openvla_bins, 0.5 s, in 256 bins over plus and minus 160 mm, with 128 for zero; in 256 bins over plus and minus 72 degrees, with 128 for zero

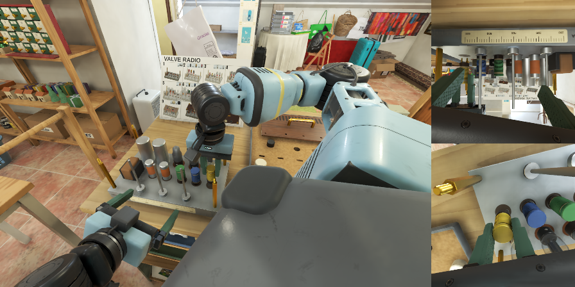R -12 77 510, 0 77 64, -98 -13 16, 26. L -149 143 415, 21 -21 96, -92 -37 12, 110. Base. Head -55 40. Camera 1330, 0 -77 -64

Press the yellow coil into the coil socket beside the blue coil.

127 129 128 128 128 128 45 128 128 128 128 128 128 255 128 128 128 128 128
